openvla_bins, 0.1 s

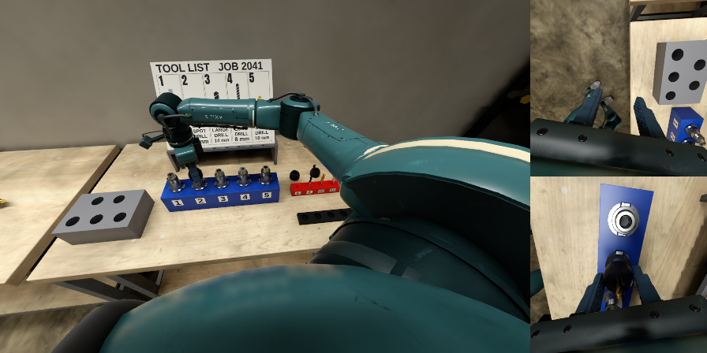R -222 -10 561, 1 69 72, -44 -64 63, 44. L -502 125 275, 0 70 72, 17 -71 69, 50. Base. Head -40 46. Camera 1336, 0 -70 -72

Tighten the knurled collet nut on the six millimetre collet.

128 128 128 128 128 128 97 128 128 128 128 128 128 116 128 128 128 128 128
